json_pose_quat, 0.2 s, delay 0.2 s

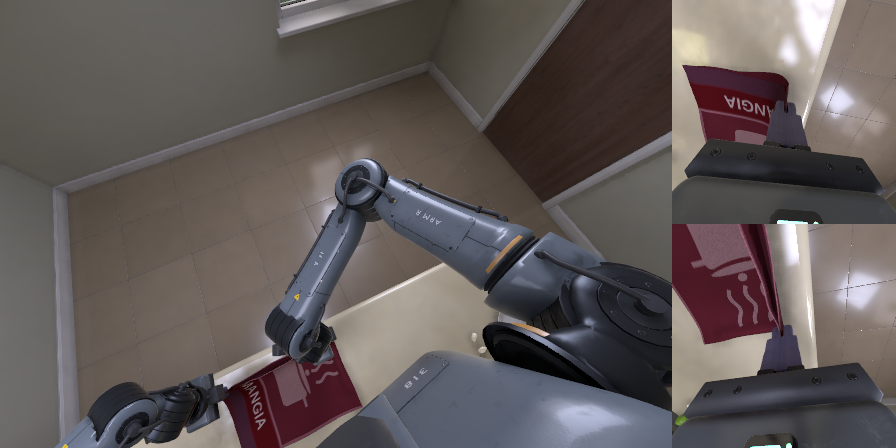R 184 36 86, -10 2 -99, 97 -22 -10, 3. L 236 319 86, -11 2 -99, 97 -22 -11, 3. Base. Camera 206 -33 839, 30 -21 -93, -59 -81 0
{"right": {"position": [0.184, 0.036, 0.086], "rotation": [0.041, -0.779, -0.625, 0.032], "gripper": 0.003}, "left": {"position": [0.236, 0.319, 0.086], "rotation": [0.043, -0.780, -0.624, 0.034], "gripper": 0.003}, "base": [0.000, 0.000, 0.000]}

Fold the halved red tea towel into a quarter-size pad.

{"right": {"position": [0.180, 0.036, 0.085], "rotation": [0.041, -0.779, -0.625, 0.033], "gripper": 0.000}, "left": {"position": [0.233, 0.320, 0.085], "rotation": [0.043, -0.780, -0.624, 0.033], "gripper": 0.000}, "base": [-0.090, 0.011, 0.000]}
